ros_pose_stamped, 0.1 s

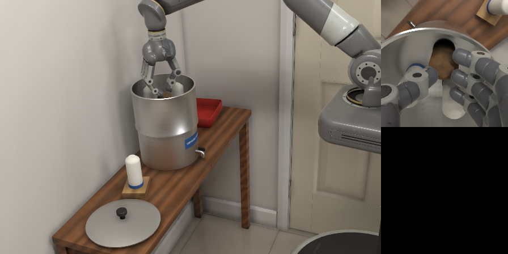R 715 154 974, -1 0 -100, 61 79 0, 17, tips 0 -21 176, 30 19 178, 0 19 178, -30 19 178. Base. Camera -245 1401 1640, 50 -73 -47, -84 -53 -7
pose: {position: {x: 0.7149, y: 0.1539, z: 0.9743}, orientation: {x: -0.321, y: -0.947, z: -0.001, w: 0.003}}
gripper: {position: 0.0170}
thumb: {thumb_x: 0.0000, thumb_y: -0.0211, thumb_z: 0.1760}
index: {index_x: 0.0303, index_y: 0.0189, index_z: 0.1781}
middle: {middle_x: 0.0000, middle_y: 0.0192, middle_z: 0.1780}
ring: {ring_x: -0.0303, ring_y: 0.0192, ring_z: 0.1783}
base: {forward: 0.0000, left: 0.0000, turn_left: 0.000}

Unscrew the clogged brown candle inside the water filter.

pose: {position: {x: 0.7158, y: 0.1534, z: 0.9742}, orientation: {x: -0.526, y: -0.851, z: -0.001, w: 0.003}}
gripper: {position: 0.0165}
thumb: {thumb_x: 0.0000, thumb_y: -0.0209, thumb_z: 0.1761}
index: {index_x: 0.0303, index_y: 0.0186, index_z: 0.1782}
middle: {middle_x: 0.0000, middle_y: 0.0189, middle_z: 0.1780}
ring: {ring_x: -0.0303, ring_y: 0.0192, ring_z: 0.1785}
base: {forward: -0.0001, left: 0.0000, turn_left: 0.000}
